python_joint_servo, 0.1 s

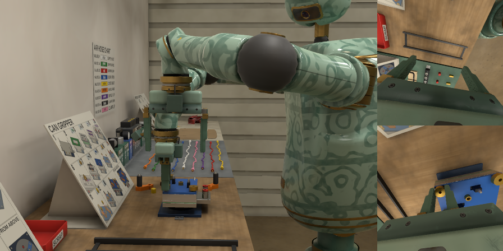R joints 105 -3 -116 76 -97 78 -131, 472 48 90, 1 0 -100, 4 -100 0, 22. L joints 106 56 -88 116 139 -119 13, 423 254 233, 1 1 -100, -100 -3 -1, 108. Torso joints 352. Base. Camera 324 1140 384, 8 -99 -12, -100 -8 0
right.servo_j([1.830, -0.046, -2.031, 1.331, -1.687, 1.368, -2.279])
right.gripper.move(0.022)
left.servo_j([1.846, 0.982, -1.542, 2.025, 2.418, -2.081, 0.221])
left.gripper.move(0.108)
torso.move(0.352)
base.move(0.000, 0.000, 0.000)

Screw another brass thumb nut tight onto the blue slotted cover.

right.servo_j([1.821, -0.036, -2.016, 1.334, -1.701, 1.379, -1.821])
right.gripper.move(0.000)
left.servo_j([1.847, 0.981, -1.543, 2.025, 2.419, -2.081, 0.222])
